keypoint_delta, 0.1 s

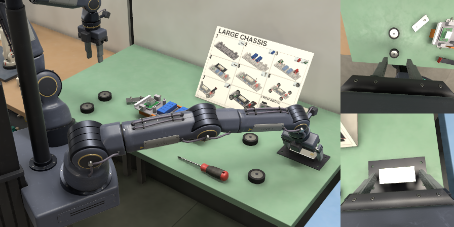R 449 1079 1422, 30 87 39, 79 0 -61, 110. L -298 883 1770, 0 100 0, 79 0 -62, 48. Base. Camera 1101, -1 54 84, 100 1 0

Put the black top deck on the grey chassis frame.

R500500501532500475469500524 L500500500 B500500500
